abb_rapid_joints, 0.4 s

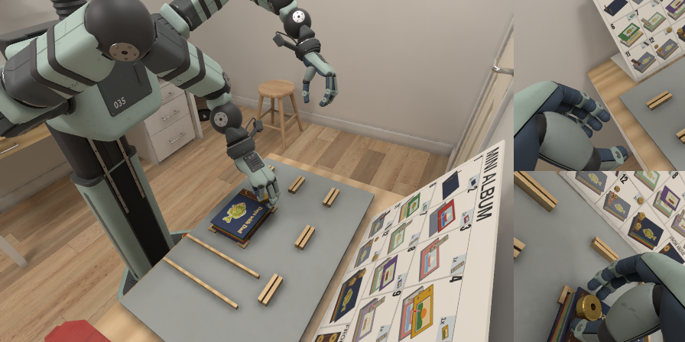R joints 119 -11 49 101 66 7 44, 486 -27 55, 0 -1 -100, 90 -44 0, 33, tips 13 16 104, 20 62 106, 5 62 105, -8 34 55. L joints 138 54 38 108 28 -11 -33, 533 211 193, -7 -42 -91, -99 16 0, 30, tips 13 -18 104, 18 -61 105, 3 -61 105, -11 -61 102. Torso joints 752. Base. Camera 709 -464 534, -37 68 -63, 91 42 -8
T_ROB_R: MoveAbsJ [118.7,-10.8,48.7,101.4,65.9,7.0,43.5], vmax, fine, tool0;
T_ROB_R: g_MoveTo 33.2;
T_ROB_R: Set_thumb [12.7,16.2,104.3];
T_ROB_R: Set_index [20.3,62.3,105.7];
T_ROB_R: Set_middle [4.7,61.8,105.0];
T_ROB_R: Set_ring [-8.2,33.6,55.3];
T_ROB_L: MoveAbsJ [138.2,54.4,37.9,107.9,27.7,-11.3,-33.2], vmax, fine, tool0;
T_ROB_L: g_MoveTo 30.1;
T_ROB_L: Set_thumb [12.6,-18.0,104.3];
T_ROB_L: Set_index [17.8,-60.5,105.1];
T_ROB_L: Set_middle [3.3,-60.8,105.1];
T_ROB_L: Set_ring [-10.7,-61.1,102.4];
Set_torso [752.4];
Set_base [0.0,0.0,0.0];

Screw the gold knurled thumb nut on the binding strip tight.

T_ROB_R: MoveAbsJ [122.5,7.6,40.1,113.9,29.4,21.9,-13.7], vmax, fine, tool0;
T_ROB_R: g_MoveTo 33.5;
T_ROB_R: Set_thumb [12.6,15.7,104.3];
T_ROB_R: Set_middle [5.7,61.8,105.0];
T_ROB_R: Set_ring [-8.2,33.6,55.5];
T_ROB_L: MoveAbsJ [138.1,54.4,37.9,107.8,27.7,-11.3,-33.3], vmax, fine, tool0;
T_ROB_L: g_MoveTo 30.3;
T_ROB_L: Set_thumb [12.7,-17.8,104.3];
T_ROB_L: Set_index [17.7,-60.3,105.1];
T_ROB_L: Set_middle [3.3,-60.5,105.1];
T_ROB_L: Set_ring [-11.0,-61.0,102.4];
Set_base [0.0,0.1,0.0];
